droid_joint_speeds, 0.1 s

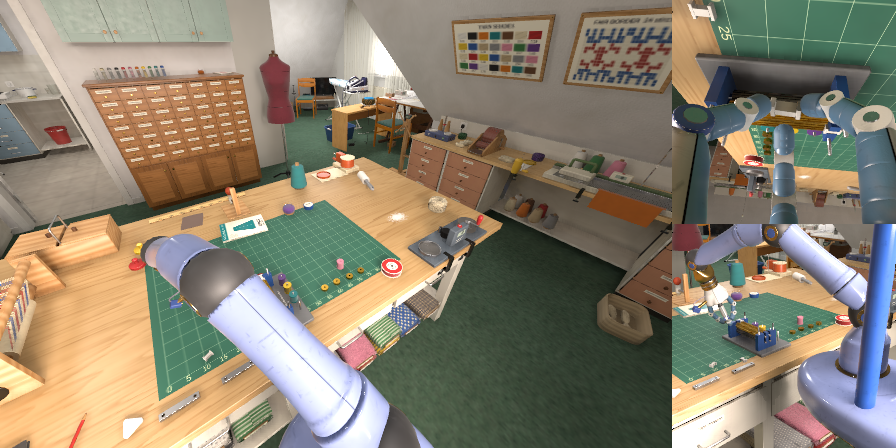R joints -29 47 -8 71 -16 75 52, 574 131 128, -4 -41 -91, 92 -38 13, 24, tips 0 -20 146, 19 13 146, -14 8 145. Torso joints 590. Camera 14 106 749, 68 -42 -60, -52 -85 0

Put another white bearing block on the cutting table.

[-0.26, -0.19, 0.00, 0.62, -0.02, -0.42, 0.38, 0.94, 0.000, 0.000, 0.000, 0.000, 0.000, 0.000, 0.000, 0.000, 0.000, 0.000]
